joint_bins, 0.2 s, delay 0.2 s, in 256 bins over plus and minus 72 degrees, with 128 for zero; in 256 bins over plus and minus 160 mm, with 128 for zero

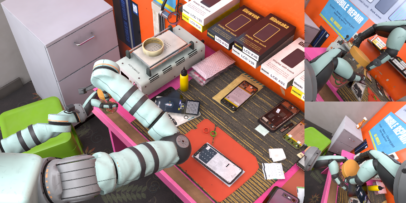R joints 45 57 -20 123 86 -107 72, 502 -224 181, 0 0 -100, 97 23 0, 49, tips 13 8 104, 18 70 105, 4 69 105. L joints 46 -3 -47 74 -17 -13 140, 502 -250 142, 0 -100 2, -100 0 3, 29, tips 12 -11 106, 18 -56 104, 4 -50 105. Torso joints 205. Camera -422 -506 1262, 63 9 -77, 7 -100 -6

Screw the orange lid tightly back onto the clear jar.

149 130 103 124 151 100 193 108 128 128 128 128 128 128 128 128 128 128 128 128 128 128 128 128 46 128 128 128 128 128 128 128 128 128 128
